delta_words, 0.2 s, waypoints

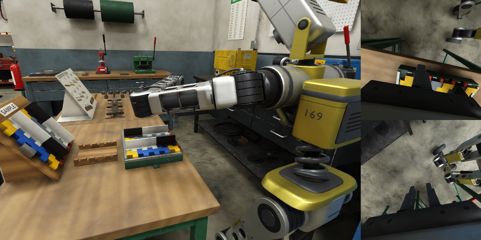R 465 259 941, 0 100 0, 2 0 -100, 28. L -17 343 882, 0 100 0, 31 0 -95, 0. Base. Camera 412, 1 34 94, 100 -2 0

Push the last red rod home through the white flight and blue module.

R near 1 tipaway 0 L right 40 up 50 near 30 tipaway 0 open 48 B500500500
